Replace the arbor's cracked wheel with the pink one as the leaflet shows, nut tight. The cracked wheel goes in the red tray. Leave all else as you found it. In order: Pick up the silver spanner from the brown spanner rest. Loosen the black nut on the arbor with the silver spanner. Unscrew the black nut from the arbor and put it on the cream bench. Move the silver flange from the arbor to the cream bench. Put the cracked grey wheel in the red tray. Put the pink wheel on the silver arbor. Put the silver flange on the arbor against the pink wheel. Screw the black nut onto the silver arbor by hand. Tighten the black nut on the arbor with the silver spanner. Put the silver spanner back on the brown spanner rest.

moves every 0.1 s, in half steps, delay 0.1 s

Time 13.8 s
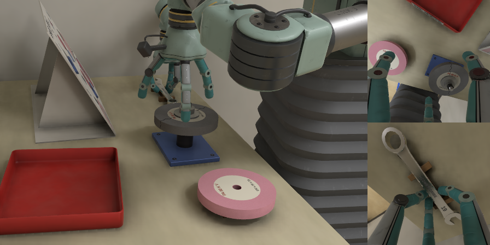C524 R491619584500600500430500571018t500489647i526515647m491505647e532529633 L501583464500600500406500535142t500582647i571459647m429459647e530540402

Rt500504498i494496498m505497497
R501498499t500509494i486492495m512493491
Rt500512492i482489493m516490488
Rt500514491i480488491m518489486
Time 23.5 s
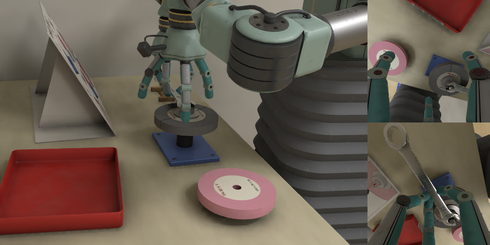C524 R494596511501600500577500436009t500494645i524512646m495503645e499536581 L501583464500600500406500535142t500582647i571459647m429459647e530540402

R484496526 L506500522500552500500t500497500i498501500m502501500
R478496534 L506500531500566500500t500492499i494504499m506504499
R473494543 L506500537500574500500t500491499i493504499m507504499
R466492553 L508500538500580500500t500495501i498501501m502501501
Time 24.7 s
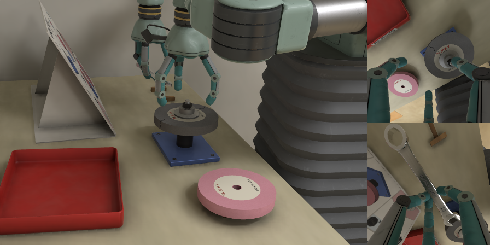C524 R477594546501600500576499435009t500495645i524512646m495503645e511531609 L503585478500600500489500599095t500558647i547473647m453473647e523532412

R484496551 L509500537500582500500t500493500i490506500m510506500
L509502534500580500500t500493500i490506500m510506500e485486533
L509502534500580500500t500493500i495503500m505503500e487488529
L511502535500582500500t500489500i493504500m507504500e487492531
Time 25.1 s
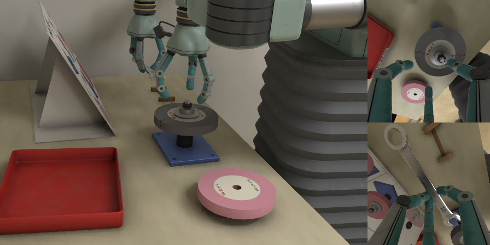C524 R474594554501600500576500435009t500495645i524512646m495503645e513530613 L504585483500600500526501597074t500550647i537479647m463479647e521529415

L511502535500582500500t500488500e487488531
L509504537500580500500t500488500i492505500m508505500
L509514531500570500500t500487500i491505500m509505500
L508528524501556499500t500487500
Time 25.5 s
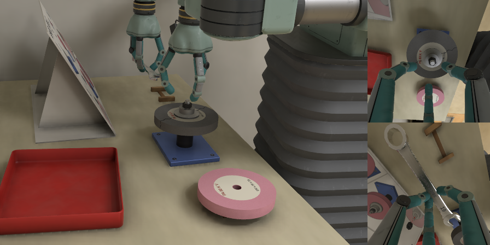C524 R474595555500600500576500435009t500495645i524512646m495503645e513530613 L505586489500600499567501574052t500535647i529483647m471483647e519527421

L506540514501536499500t500494500i495503500m505503500
L504546507501520499500t500497499i497502499m503502499
L504536501t500493497i490506496m510506496
Lt500497500i497501500m503501500
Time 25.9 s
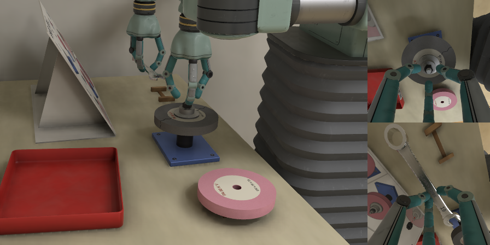C524 R474594555500600500576500435009t500495645i524512646m495503645e513530613 L506591492500600500580500560036t500526647i523487647m477487647e518529423

Lt500496499i496502499m504502499
Lt500502501i503498501m497498501
Li502499501m498499501
hold
hold
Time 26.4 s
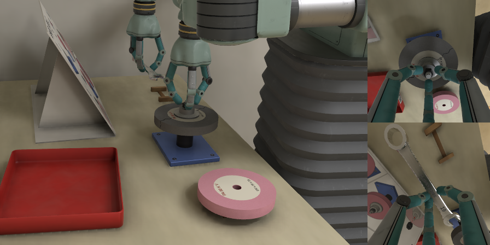C524 R474594555500600500576500435009t500495645i524512646m495503645e513530613 L506594492500600500581500559031t500523646i520488647m480488647e518531423

hold
hold
R503494497
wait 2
Lt500496500i496503500m504503500
hold
Lt500496500i495503500m505503500
Lt500496500i495503500m505503500
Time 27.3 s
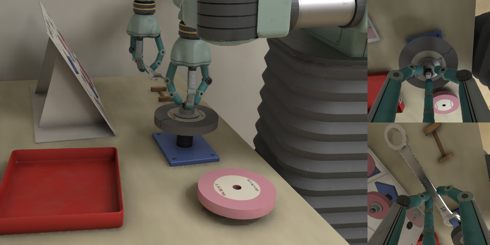C524 R474594554500600500576500435009t500495645i524512646m495503645e513530613 L506594492500600500581500559025t500521646i518490647m482490647e518531423

Lt500496500i495502500m505503500
Lt500496501i495503500m505503500
Lt500496500i499500499m501500499
Lt500499500i497502499m503501499
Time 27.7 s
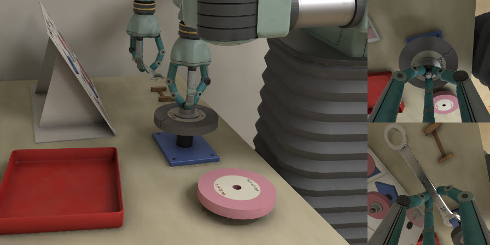C524 R474594554500600500576500435009t500495645i524512646m495503645e513530613 L506594492500600500581500559017t500516647i514492647m486492647e518531423

Lt500496497i492504495m508504495
Lt500492495i486508493m513508493
Lt500490494i484509491m516509491
hold
R504496498 L504498498501476501500t500491496i485508492m515508492
L503498500501430501500
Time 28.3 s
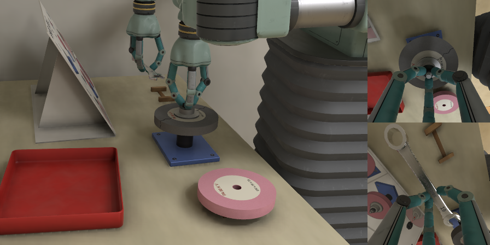C524 R474594554500600500576500435009t500495645i524512646m495503645e513530613 L506594492500600500581500559014t500515645i513493647m487493646e518531423

L503498500500386500500e503540500
L503498500500356500500
L503498500500344500500
L503498500499340501500e506556506
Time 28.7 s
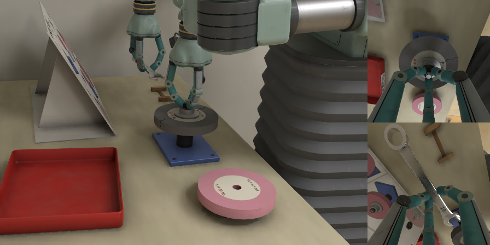C524 R474594554500600500576500435009t500495645i524512646m495503645e513530613 L506594492500600500548500588014t500515646i513493647m487493646e519535423

L504498498499338501500
L504498498500338500500
L503498497500336500500e506540506
L503498497500336500500e504528504
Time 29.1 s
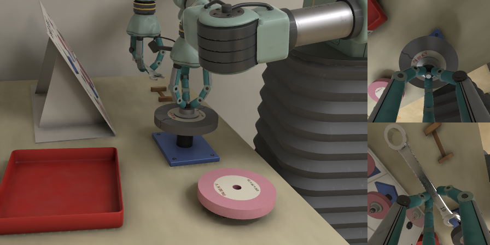C524 R474594554500600500576500435009t500495645i524512646m495503645e513530613 L506594492500600500468500595014t500515646i514493647m488493646e520542424

L503498497500336500500e501510501
L503498497500336500500i484506492m513509493e500504503
L501498499500336500500e500506503
L504500498500336500500e500506503
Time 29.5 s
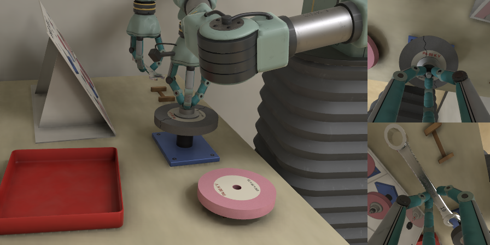C524 R474594555500600500576500434009t500495645i524512646m495503645e513530613 L506594492500600500408500540014t500515646i513493647m487493646e520545424

L503500500500336500500e500504503
L504500498500336500500e500502503
L503500500500336500500e500500500
L504500498500336500500e500502503
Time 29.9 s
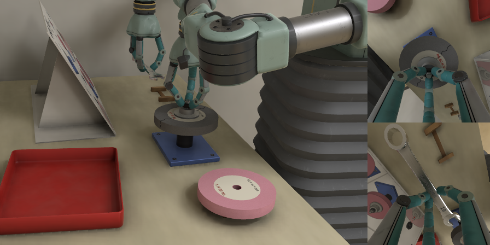C524 R474594554500600500576500435009t500495645i524512646m495503645e513530613 L506594492500600500409500458014t500515646i513493647m487493647e520546424

L504500498500336500500e500500500
L504500498500338500500
L504500498500362500500m515507492e502512504
L503500500500406500500
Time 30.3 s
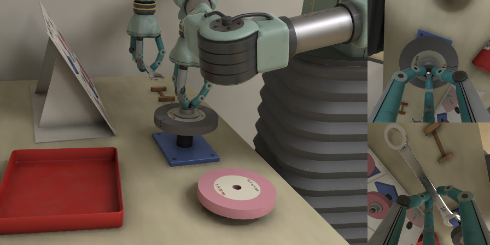C524 R474594554500600500576500435009t500495645i524512646m495503645e513530613 L506594492500600500480500402014t500515646i513493647m487493647e520547424

hold
hold
hold
hold
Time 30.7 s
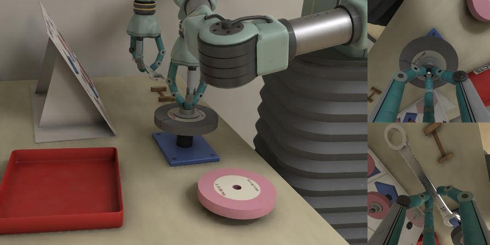C524 R474594554500600500576500435009t500495645i524512646m495503645e513530613 L506594492500600500511500401014t500515646i513493647m487493647e520547424

hold
L504500498500504500500t500495498i493504497m508504497
L504500498500516500500t500499500i499500500m501500500
L504500498500556500500t500502500i501499500m499499500
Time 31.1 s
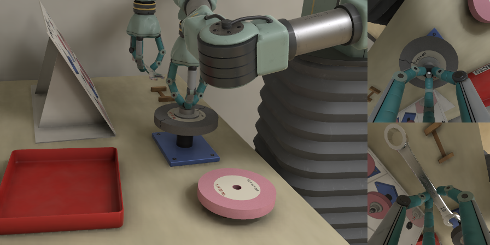C524 R474594554500600500576500435009t500495645i524512646m495503645e513530613 L506594492500600500511500401014t500515646i513493647m487493647e520547424

L503500497500602500500t500503500i502498500m498499500
L503500497500638500500t500504499i503498499m497498499
L501498499500658500500t500505500i506497500m495497500
L504496498500664500500t500504500m496497499
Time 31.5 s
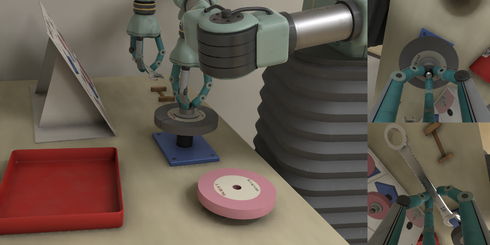C524 R474594555500600500576500434009t500495645i524512646m495503645e513530613 L506594492500600500464500407021t500519646i515490647m483492647e520543424

L503496500500666500500t500502501i503499500
L503496497500666500500m500499500e496450496
L501496499500668500500
L503498497500668500500
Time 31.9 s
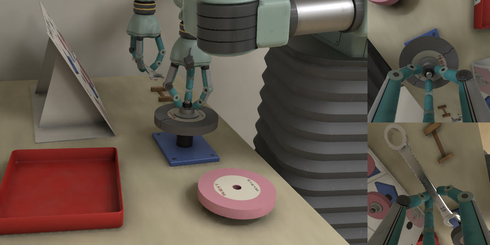C524 R474594555500600500576500435009t500495645i524512646m495503645e513530613 L506594492499600500406499466028t500522647i519489647m481489647e519535423

L501498499500668500500
L504498498500668500500
L504496498500668500500
L503496497500668500500
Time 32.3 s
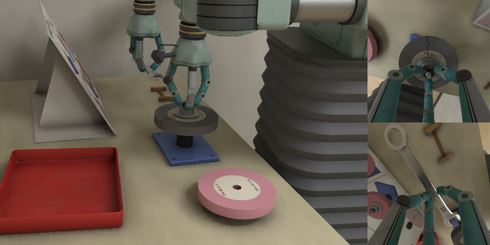C524 R474594554500600500576500435009t500495645i524512646m495503645e513530613 L506594492500600500419500558028t500522647i519489647m481489647e518525423

L503496497500668500500
L501498499500666500500
L501498499500666500500
L501498499500666500500e500468508
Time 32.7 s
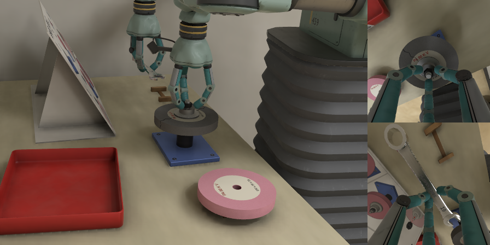C524 R474594554500600500576500435009t500495645i524512646m495503645e513530613 L506594492499600500481500598028t500522647i519489647m481489647e518520424

L503498497500668500500
L504496498500668500500
L504496498500668500500
L504496498500668500500
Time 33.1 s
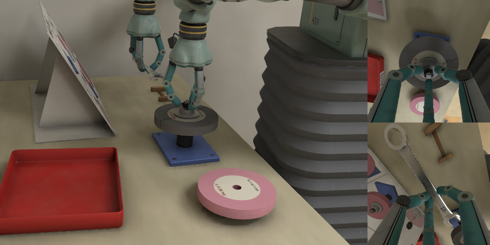C524 R474594554500600500576500435009t500495645i524512646m495503645e513530613 L506594492500600500562500579028t500522647i519489647m481489647e518514426

L503498497500668500500
L501498499500668500500
L501498499500660500500t500495500i496502500m504503500
L501498499500624500500t500494500m505503500
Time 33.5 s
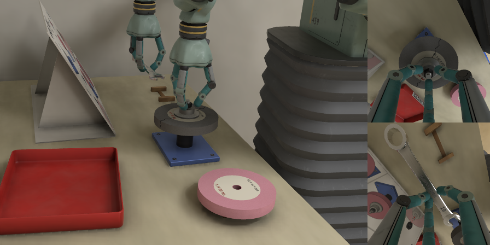C524 R474594554500600500576500435009t500495645i524512646m495503645e513530613 L506594492500600500600500494027t500521647i519489647m482489647e519508428

L503498497500580500500t500494500i496502500m505503500
L504498498500536500500t500494500i496503500m505503500
L503498497500502500500t500499500i496503500m505503500
L503498500500454500500i496503500m501500499
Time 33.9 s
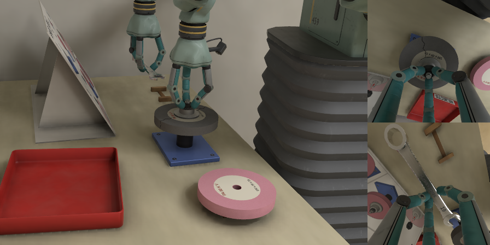C524 R474594554500600500576500435009t500495645i524512646m495503645e513530613 L506594492500600500592500462017t500516647i515492647m486492648e519506429

L503498500500408500500t500496498i497502498m505503497
L504498498500368500500t500490496i492504495m510506494
L503498497500346500500t500487494i488505493m514509492
L503496497500336500500t500489496i490504495m512508494e497538486
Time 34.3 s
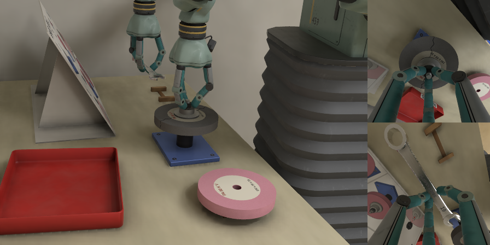C524 R474594554500600500576500435009t500495645i524512646m495503645e513530613 L506594492500600500599500515014t500515647i514493646m487492647e519509428

L501496499500332500500t500489495i488505494m513509493
L501496499500330500500t500489495i487506493m514510492
L503496497500330500500t500488494m514511491
L503496497499330501500
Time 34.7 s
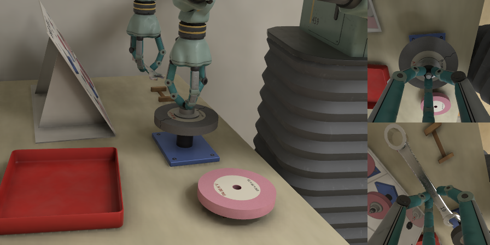C524 R474594555500600500576500435009t500495645i524512646m495503645e513530613 L506594492500600500562500579014t500514647i513493646m487492647e518513426

L503496497499330501500i487506493
L504496498499330501500
L504496498500330500500
L504496498501330501500
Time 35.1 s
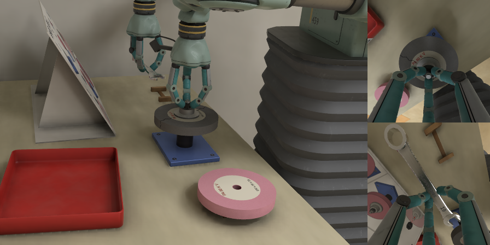C524 R474594555500600500576500435009t500495645i524512646m495503645e513530613 L506594492500600500480500598014t500514647i513493646m487492647e518518425

L504496498501330501500e500552492
L504496498500330500500
L504496498500330500500
L504496498500330500500
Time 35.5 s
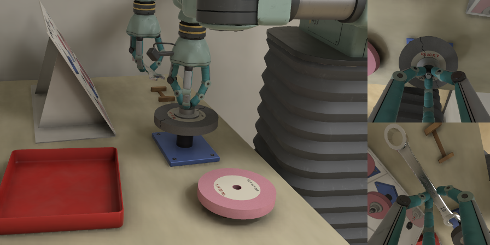C524 R474594554500600501576500435009t500495645i524512646m495503645e513530613 L506594492500600500412500548014t500514647i513493646m487492647e518525423

L504496498500330500500
L504496498500330500500
L504496498500330500500
L504496498500330500500e506562506
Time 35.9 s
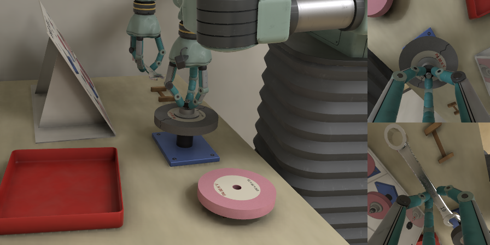C524 R474594554500600500576500435009t500495645i524512646m495503645e513530613 L506594492500600500407500463014t500514647i513493646m487492647e519533423

L503498500500330500500
L503498500500330500500
L503496500500338500500
L503496500500378500500
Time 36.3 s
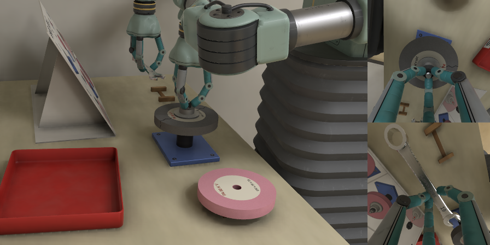C524 R474594554500600500576500435009t500495645i524512646m495503645e513530613 L506594492500600500468500405014t500514647i513493646m487492647e520542423

L503496500500426500500
L503498500500466500500i486506493m513511492
hold
hold
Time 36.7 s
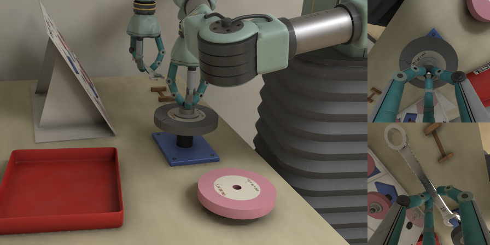C524 R474594554500600500576500435009t500495645i524512646m495503645e513530613 L506594492500600500511500401014t500514647i513492646m486493647e520547424

hold
L503498500500504500500t500491496i490505495m511508494
L503496500500516500500t500497498i497502498m504502498
L501496499500556500500t500501500i501500500m500499500
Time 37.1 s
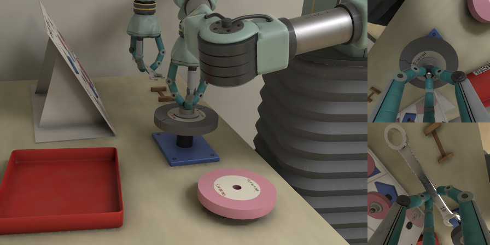C524 R474594554500600500576500435009t500495645i524512646m495503645e513530613 L506594492500600500510500401014t500515647i512492646m486493647e520547424

L501498499500600500500t500502500i502499500m498499500
L503498497500636500500t500503500i503498500m498498500
L503498497500656500500t500503500i504498500m496497500
L503496497500662500500t500505499i506497500m496497500
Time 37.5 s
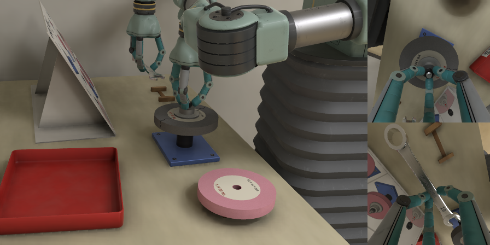C524 R474594555500600500576500435009t500495645i524512646m495503645e513530613 L506594492500600499454499411022t500519647i516490646m483492647e519540424

L503496497500666500500
L503496497501666499500t500502499i502499500
L504498498501668499500m500499499
L504498498501668499500e497454500
